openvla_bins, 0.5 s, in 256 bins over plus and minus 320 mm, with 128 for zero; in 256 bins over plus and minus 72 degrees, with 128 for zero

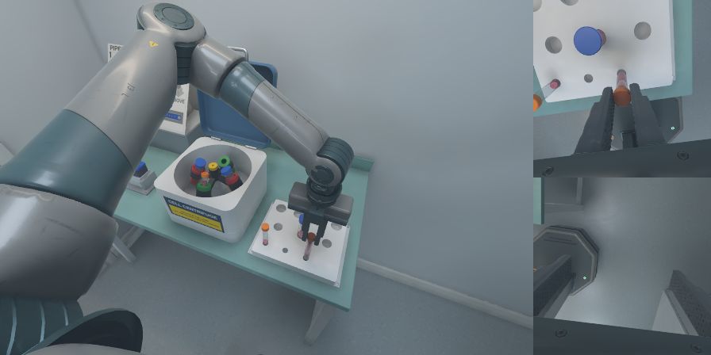R 535 70 219, 0 70 71, 94 25 -25, 128. L 116 155 604, 1 71 71, 93 26 -27, 21. Base. Head 21 45. Camera 686, 0 -70 -71

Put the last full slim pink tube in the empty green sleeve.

128 128 128 128 128 128 255 122 88 95 129 128 128 30 128 128 128 128 128
